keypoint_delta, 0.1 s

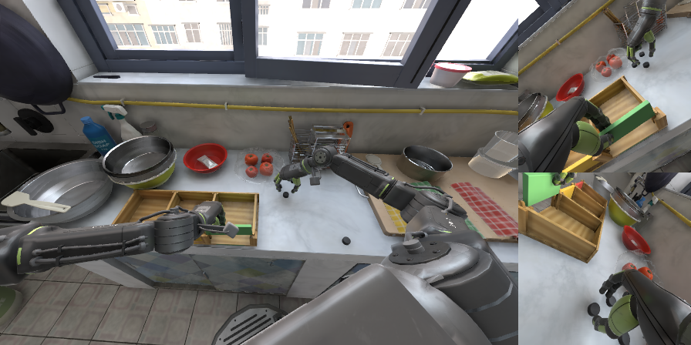R 116 566 464, 0 100 -1, -95 0 31, 39, tips 15 20 124, 24 74 125, 6 74 125, -10 40 66, -22 39 60. L -123 500 261, 8 100 4, -6 4 -100, 3, tips 16 -36 125, 23 -54 125, 6 -54 125, -10 -43 56, -22 -42 51. Base. Head -25 45. Camera 614, 0 71 71, 100 0 0

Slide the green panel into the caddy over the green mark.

R500500500497500501505500498t500500500i500500500m500500500r500500499l500500500 L499505498503500505503500496t504472488i497515494m499512494r500500500l501501501 B500500500
